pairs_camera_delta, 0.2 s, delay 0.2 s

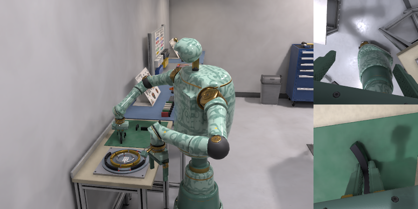R -247 233 2046, 3 94 35, -100 0 9, 12. L 9 318 1377, 3 94 35, -52 -29 81, 110. Base. Camera 1804, -3 -94 -35

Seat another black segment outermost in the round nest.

R: position x=-2 y=-37 z=-31 rotation rx=+0.1 ry=+6.3 rz=+2.5 grip=-12 | L: position x=+0 y=+0 z=+0
